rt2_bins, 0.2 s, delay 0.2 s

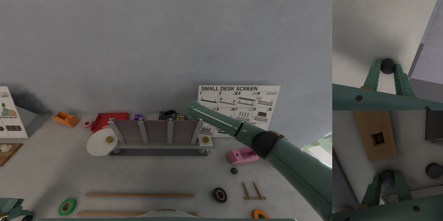R 505 -126 14, 0 0 -100, 100 0 0, 27. L 126 528 15, -1 0 -100, -100 0 1, 27. Base. Head 0 47. Camera 145 0 595, 68 0 -73, 0 -100 0

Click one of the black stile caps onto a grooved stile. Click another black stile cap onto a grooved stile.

0 140 138 160 128 128 128 255 153 115 149 128 128 128 216 128 128 128 128 128
